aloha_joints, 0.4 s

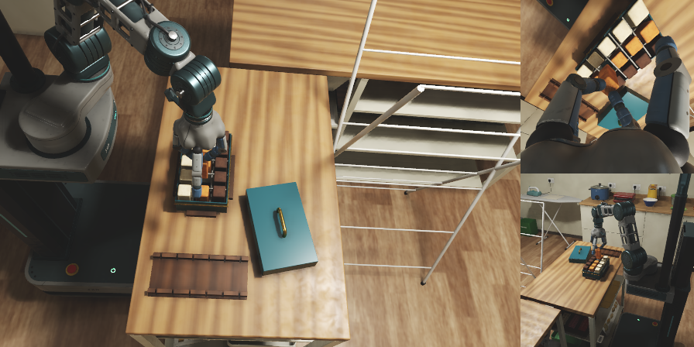R joints -68 106 17 97 -1 66 -37, 430 -84 183, 0 0 -100, 100 -1 0, 13, tips 0 -16 157, 103 0 153, 0 16 158, -102 0 153. Torso joints 595. Base. Camera 492 -594 1011, 9 49 -87, 100 0 10
[-1.178, 1.842, 0.293, 1.693, -0.012, 1.154, -0.639, 0.08, 0.000, -0.016, 0.157, 0.103, 0.000, 0.153, 0.000, 0.016, 0.158, -0.102, 0.000, 0.153, 0.595, 0.000, 0.000, 0.000]

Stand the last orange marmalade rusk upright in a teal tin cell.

[-1.182, 1.836, 0.352, 1.731, 0.007, 1.060, -0.647, 0.00, 0.000, -0.011, 0.155, 0.102, 0.000, 0.153, 0.000, 0.008, 0.154, -0.102, 0.000, 0.154, 0.595, 0.000, 0.000, 0.000]
